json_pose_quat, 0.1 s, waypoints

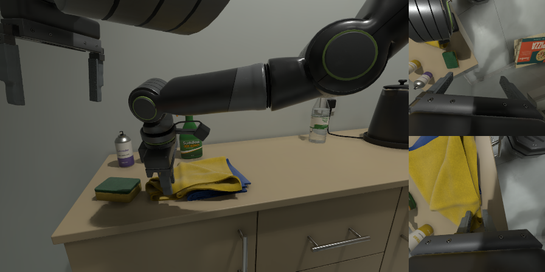R 612 -51 46, 14 -22 -97, -53 81 -26, 26. L 667 103 266, 10 11 -99, -21 97 9, 110. Camera 299 244 286, 55 -79 -29, -83 -56 -4
{"right": {"position": [0.612, -0.051, 0.046], "rotation": [0.038, -0.282, 0.950, -0.126], "gripper": 0.026}, "left": {"position": [0.667, 0.103, 0.266], "rotation": [0.057, -0.102, 0.992, 0.052], "gripper": 0.110}}

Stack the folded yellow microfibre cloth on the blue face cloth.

{"right": {"position": [0.609, -0.051, 0.038], "rotation": [0.038, -0.281, 0.951, -0.124]}, "left": {"rotation": [0.055, -0.101, 0.992, 0.053]}}
